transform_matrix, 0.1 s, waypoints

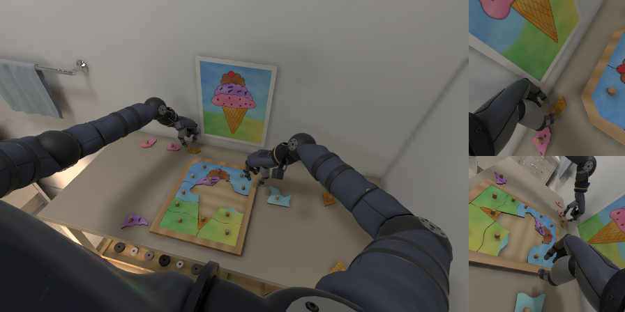R 575 -130 74, 2 4 -100, 29 95 4, 11, tips 15 28 125, 15 66 126, 7 44 74, -10 40 66, -22 40 59. L 725 163 48, 1 0 -100, -86 51 0, 12, tips 15 -28 124, 15 -66 126, 6 -43 74, -10 -40 66, -21 -40 59. Base. Camera 62 -170 656, 71 16 -68, 25 -97 4
right matrix: -0.956 0.294 0.020 0.575 0.295 0.955 0.036 -0.130 -0.009 0.040 -0.999 0.074; gripper: 0.011; thumb: 0.015 0.028 0.125; index: 0.015 0.066 0.126; middle: 0.007 0.044 0.074; ring: -0.010 0.040 0.066; little: -0.022 0.040 0.059
left matrix: -0.505 -0.863 0.006 0.725 -0.863 0.505 0.001 0.163 -0.004 -0.005 -1.000 0.048; gripper: 0.012; thumb: 0.015 -0.028 0.124; index: 0.015 -0.066 0.126; middle: 0.006 -0.043 0.074; ring: -0.010 -0.040 0.066; little: -0.021 -0.040 0.059
base: 0.000 0.000 0.000

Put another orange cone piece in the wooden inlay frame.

right matrix: -0.869 0.494 0.028 0.574 0.495 0.868 0.029 -0.143 -0.009 0.039 -0.999 0.074; thumb: 0.015 0.028 0.124; index: 0.015 0.065 0.126; little: -0.021 0.040 0.058
left matrix: -0.505 -0.863 0.006 0.725 -0.863 0.505 0.001 0.164 -0.004 -0.005 -1.000 0.048
